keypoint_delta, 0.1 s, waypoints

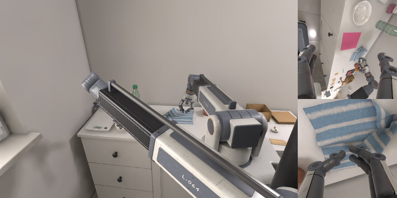R 219 633 1035, -17 98 13, -94 -20 29, 6, tips 0 -12 145, 12 11 147, -12 11 147. L -154 439 728, 29 83 47, -8 -47 88, 126, tips 0 75 145, 12 -74 147, -12 -74 147. Camera 1478, -2 46 89, 100 5 0

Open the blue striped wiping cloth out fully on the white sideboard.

R499502500498500497494496510t500499500i500500500m500501500 L500500500
